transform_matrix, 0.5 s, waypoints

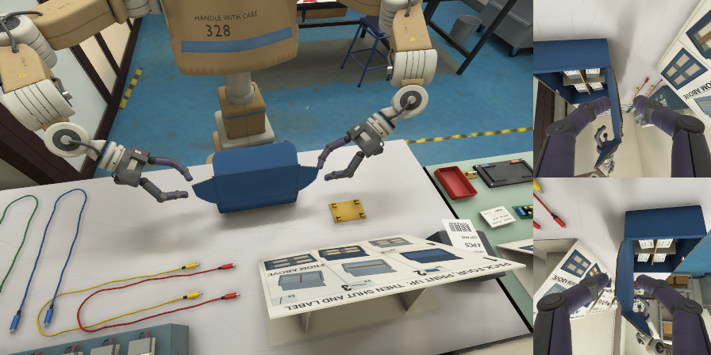R 517 -242 161, 23 72 -65, -96 29 -2, 30, tips 0 -23 146, 0 24 146. L 566 112 158, 11 -73 -67, 99 3 13, 24, tips 0 21 146, 0 -20 147. Base. Camera 866 -139 659, -53 16 -83, 28 96 1
right matrix: -0.172 -0.957 0.235 0.517 -0.631 0.290 0.720 -0.242 -0.757 -0.024 -0.653 0.161; gripper: 0.030; thumb: 0.000 -0.023 0.146; index: 0.000 0.024 0.146
left matrix: 0.077 0.991 0.110 0.566 0.678 0.029 -0.735 0.112 -0.731 0.132 -0.669 0.158; gripper: 0.024; thumb: 0.000 0.021 0.146; index: 0.000 -0.020 0.147
base: 0.000 0.000 0.000

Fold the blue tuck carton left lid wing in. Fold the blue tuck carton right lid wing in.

right matrix: -0.073 -0.960 0.272 0.523 -0.679 0.248 0.691 -0.241 -0.730 -0.134 -0.670 0.159; thumb: 0.000 -0.024 0.146; index: 0.000 0.023 0.146
left matrix: 0.077 0.991 0.111 0.566 0.678 0.029 -0.735 0.111 -0.731 0.132 -0.669 0.157; gripper: 0.025; index: 0.000 -0.020 0.146
